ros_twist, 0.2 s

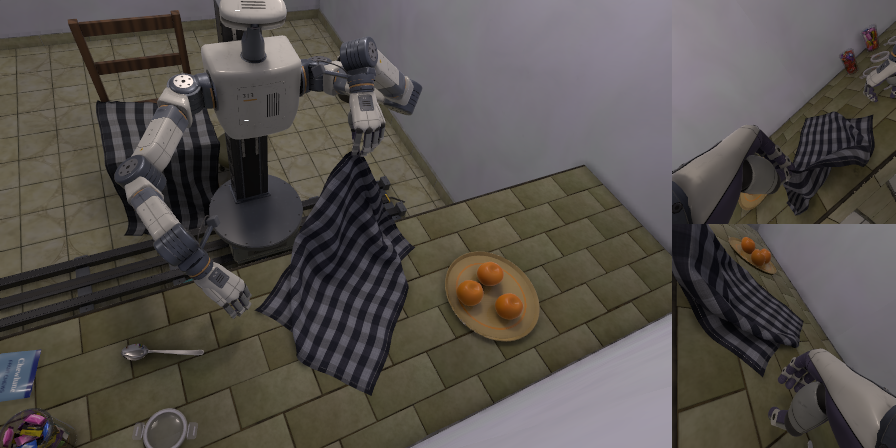R 732 -270 78, 3 3 -100, 74 67 4, 35, tips 15 22 125, 21 71 125, 4 72 125, -12 72 122, -27 74 109. L 568 105 330, 20 -3 -98, -96 17 -20, 0, tips 13 -45 124, 21 -50 126, 4 -52 126, -12 -47 122, -27 -49 109. Camera 1170 -318 1044, -48 33 -82, 40 91 13

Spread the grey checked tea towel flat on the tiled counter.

right_twist: {linear: {x: 0.008, y: 0.030, z: -0.015}, angular: {x: -0.04, y: 0.02, z: -0.09}}
right_gripper: {position: 0.035}
right_thumb: {thumb_x: 0.000, thumb_y: 0.000, thumb_z: 0.000}
right_index: {index_x: 0.000, index_y: 0.000, index_z: 0.000}
right_middle: {middle_x: 0.000, middle_y: 0.000, middle_z: 0.000}
right_ring: {ring_x: 0.000, ring_y: 0.000, ring_z: 0.000}
right_little: {little_x: 0.000, little_y: 0.000, little_z: 0.000}
left_twist: {linear: {x: 0.000, y: 0.000, z: 0.000}, angular: {x: 0.00, y: 0.00, z: 0.00}}
left_gripper: {position: 0.000}
left_thumb: {thumb_x: 0.000, thumb_y: 0.000, thumb_z: 0.000}
left_index: {index_x: 0.000, index_y: 0.000, index_z: 0.000}
left_middle: {middle_x: 0.000, middle_y: 0.000, middle_z: 0.000}
left_ring: {ring_x: 0.000, ring_y: 0.000, ring_z: 0.000}
left_little: {little_x: 0.000, little_y: 0.000, little_z: 0.000}
